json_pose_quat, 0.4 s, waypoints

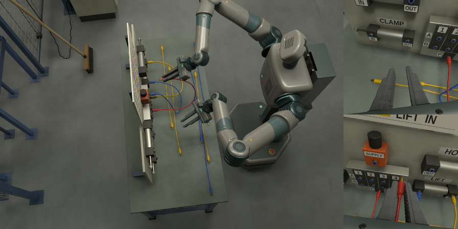R 710 -79 1168, 77 0 -64, 0 -100 0, 14. L 628 167 1065, 72 16 -68, 32 -94 12, 24. Base. Camera 706 783 2715, -1 -38 -93, -99 11 -4
{"right": {"position": [0.710, -0.079, 1.168], "rotation": [0.001, -0.905, -0.002, -0.426], "gripper": 0.014}, "left": {"position": [0.628, 0.167, 1.065], "rotation": [0.011, -0.900, -0.170, -0.401], "gripper": 0.024}, "base": [0.000, 0.000, 0.000]}

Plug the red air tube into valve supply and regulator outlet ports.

{"right": {"position": [0.720, 0.002, 1.162], "rotation": [0.001, -0.905, -0.003, -0.426], "gripper": 0.000}, "left": {"position": [0.575, 0.280, 1.100], "rotation": [0.091, -0.885, -0.259, -0.377]}}
